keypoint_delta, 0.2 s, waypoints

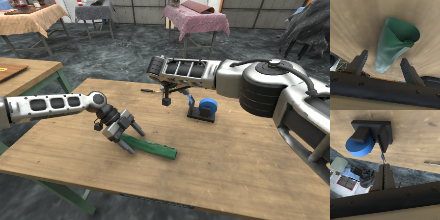R 90 352 496, 54 72 44, -84 47 26, 2. L -109 456 312, 60 76 -23, 36 0 93, 76. Base. Camera 1327, 0 68 73, 100 0 0

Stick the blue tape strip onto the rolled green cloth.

R514494496481513507487505505 L500500500 B500500500
